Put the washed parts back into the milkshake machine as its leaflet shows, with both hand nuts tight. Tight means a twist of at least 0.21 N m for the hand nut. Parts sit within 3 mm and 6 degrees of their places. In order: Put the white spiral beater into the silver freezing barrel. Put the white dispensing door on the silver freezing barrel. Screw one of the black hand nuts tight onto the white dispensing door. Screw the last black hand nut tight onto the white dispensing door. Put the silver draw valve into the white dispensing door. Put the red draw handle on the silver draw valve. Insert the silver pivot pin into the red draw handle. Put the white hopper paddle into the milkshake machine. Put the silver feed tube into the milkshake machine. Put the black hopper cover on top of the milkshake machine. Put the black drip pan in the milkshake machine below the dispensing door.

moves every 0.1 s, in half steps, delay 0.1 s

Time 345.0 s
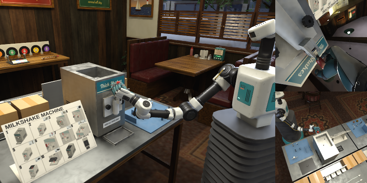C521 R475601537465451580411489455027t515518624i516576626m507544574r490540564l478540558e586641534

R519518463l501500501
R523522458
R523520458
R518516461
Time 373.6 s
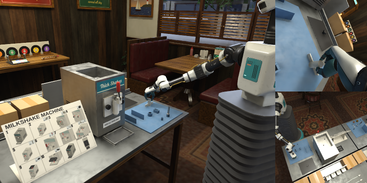C521 R533673651506597525403500524012t515527624i515564625m506544572r490540564l479539558e623594604

Rt503527491i505474490m500500497r500500497l501500497
R503492496m500500497r500500497
R498474496m500500497r500500497l500500498
R491454496503500501500m500500497r500500497l500500498
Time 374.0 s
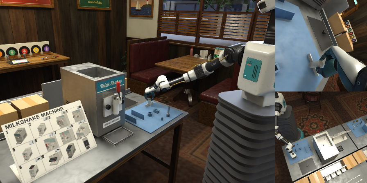C521 R533672651506597525403500524011t515527624i515563625m506544568r490540561l479539555e623593604

R468442487504500503500
R448442480506500503500t502528490m500500497r500501497l500501498
R427436473509500504500
R419428471509500504500m500500497l500501498
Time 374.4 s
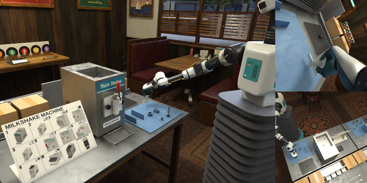C521 R524661648504596529403497523011t515527624i515563625m506544565r490541557l479540552e619591605

R418420469509502504500
R421416467509502504500t503527490m500501498r500501499l500501499
R428410466509502504500
R435406462508502502500
